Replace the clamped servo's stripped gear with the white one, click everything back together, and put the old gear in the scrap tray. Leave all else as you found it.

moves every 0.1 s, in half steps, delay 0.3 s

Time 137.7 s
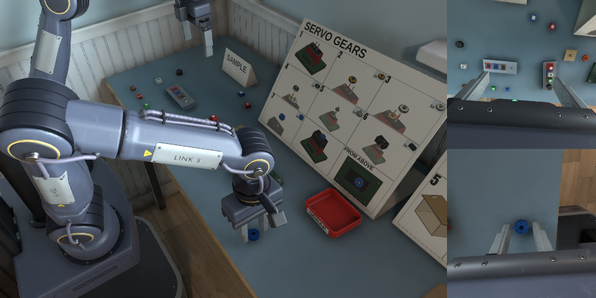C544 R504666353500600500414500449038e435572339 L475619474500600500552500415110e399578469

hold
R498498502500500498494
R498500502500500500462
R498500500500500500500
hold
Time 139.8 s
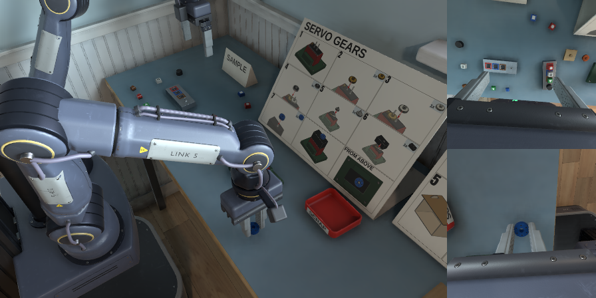C544 R504659354501600500414500449024e432571339 L475619474500600500552500415110e399578469

R502450540
R502458554
R503464562
R505468566
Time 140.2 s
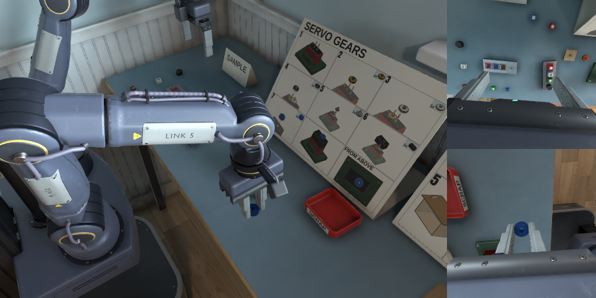C544 R504648359501600500414500449024e430571339 L475619474500600500552500415110e399578469

R505472568
R507478568
R507486566
R507492564
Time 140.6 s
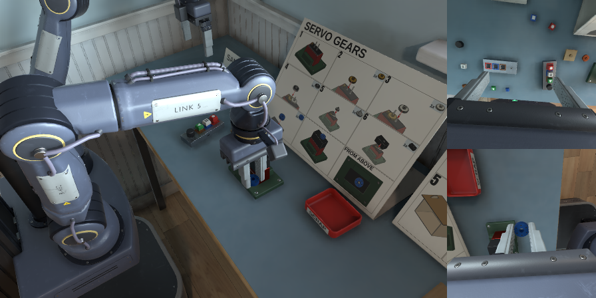C544 R505641373500600499414500449024e435571341 L475619474500600500552500415110e399578468

R507498560
R506502552
R506504544
R503508532
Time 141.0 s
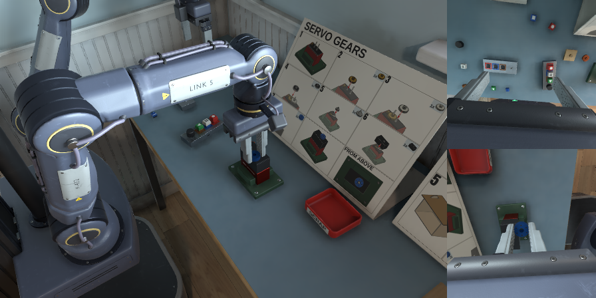C544 R507639387500600499414500449024e441572345 L475619474500600500552500415110e399578468

R501514520
R500514508
R500510502
R498504500
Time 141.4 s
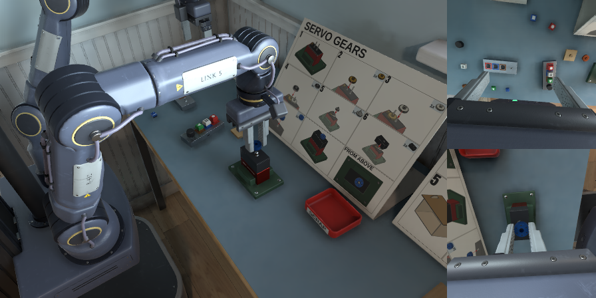C544 R508641394500600499414500449024e445573348 L475619474500600500552500415110e399578468

hold
hold
hold
R498500498
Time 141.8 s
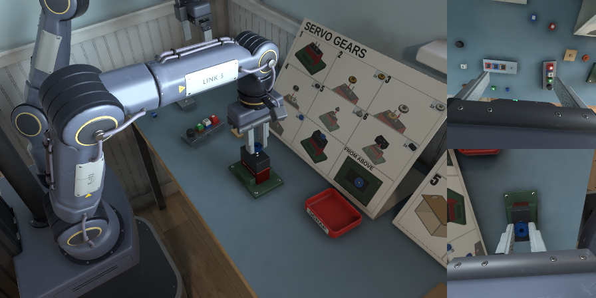C544 R509643394500600500414500449024e446574349 L475619474500600500552500415110e399578468

R498502498
R500504498
hold
hold
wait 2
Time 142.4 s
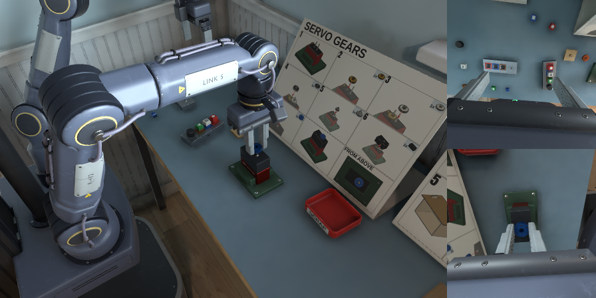C544 R509644394500600500414500449024e446574349 L475619474500600500552500415110e399578468

R498500500
hold
R498502500
R498502500
R498502500
R498502500
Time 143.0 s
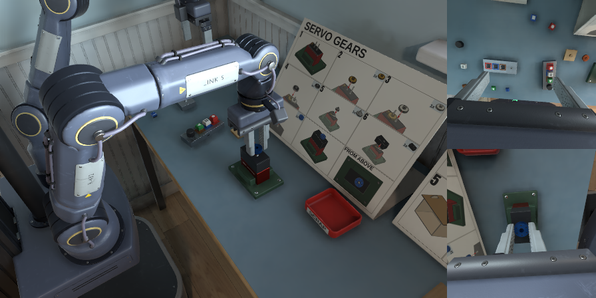C544 R509644394500600500414500449024e446574349 L475619474500600500552500415110e399578468

R498502500
R498502500
hold
R498502500
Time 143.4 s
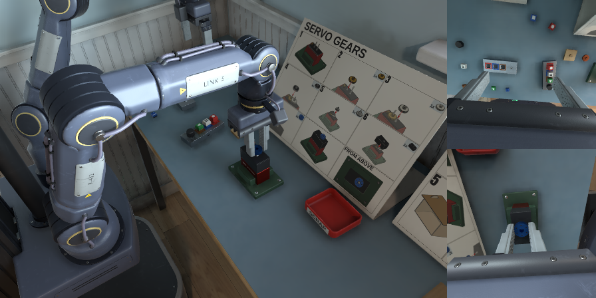C544 R509645394500600500414500449024e446574349 L475619474500600500552500415110e399578468

hold
R498502500
R498502500
R498502500
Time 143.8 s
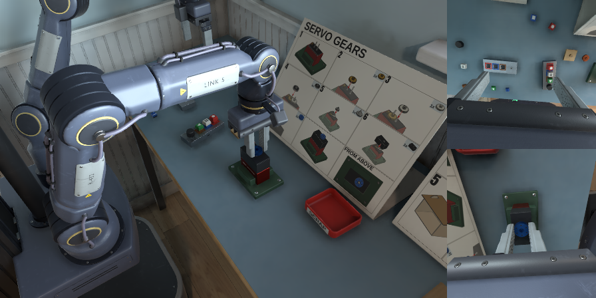C544 R509646394500600500414500449024e446574349 L475619474500600500552500415110e399578468

R498502500
R496504500
hold
R498504500
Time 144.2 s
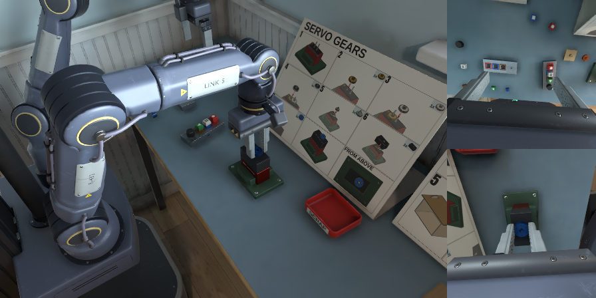C544 R509646394501600500414500449024e446574349 L475619474500600500552500415110e399578468

R498506500
hold
R498508500
R498498500
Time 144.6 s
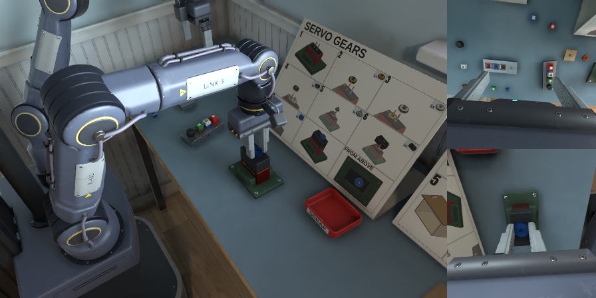C544 R509646394501600500414501449024e446574349 L475619474500600500552500415110e399578469

hold
hold
hold
hold
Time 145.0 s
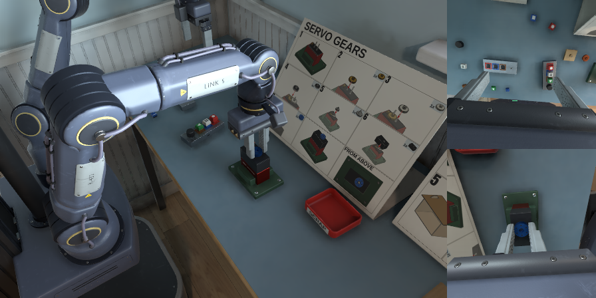C544 R509646394500600500414500449024e446574349 L475619474500600500552500415110e399578469

hold
hold
hold
R498496500
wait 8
R498498500500500500515
R498498500500500500513
hold
hold
hold
hold
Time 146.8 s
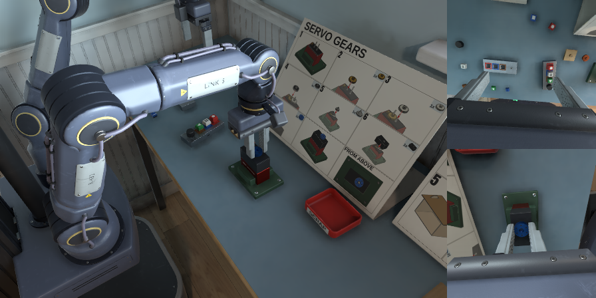C544 R509646394500600500414500449024e446574349 L475619474500600500552500415110e399578468

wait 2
R498494500
R498488500
R496478502
R496470504
R497470520
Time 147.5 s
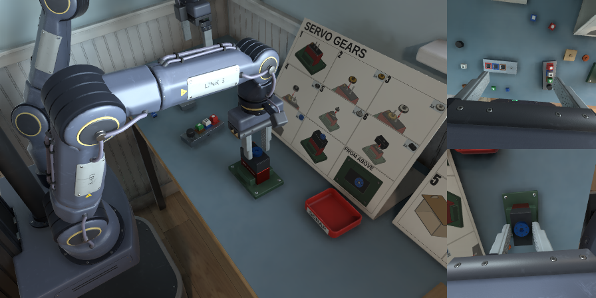C544 R509645394500600500414500449037e446574349 L475619474500600500552500415110e399578468

R496474536
R496486550
R495494560
R495502566
